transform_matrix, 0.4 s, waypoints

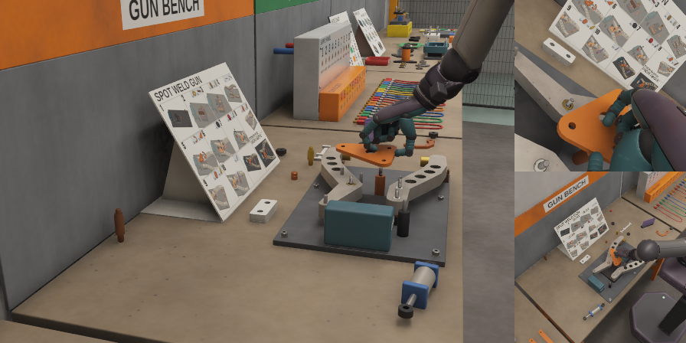R 425 154 115, 10 -1 -100, 99 -4 10, 21, tips 17 23 107, 16 73 108, 7 45 63, -10 43 56, -22 41 51. Base. Camera 293 1368 487, 31 -90 -32, -95 -32 -1
matrix: 0.040 0.994 0.098 0.425 0.999 -0.039 -0.008 0.154 -0.005 0.099 -0.995 0.115; gripper: 0.021; thumb: 0.017 0.023 0.107; index: 0.016 0.073 0.108; middle: 0.007 0.045 0.063; ring: -0.010 0.043 0.056; little: -0.022 0.041 0.051
base: 0.000 0.000 0.000

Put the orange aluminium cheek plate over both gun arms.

matrix: 0.000 0.995 0.099 0.395 1.000 0.000 -0.006 0.214 -0.006 0.099 -0.995 0.099; gripper: 0.007; thumb: 0.017 0.037 0.102; index: 0.019 0.059 0.102; little: -0.021 0.041 0.050
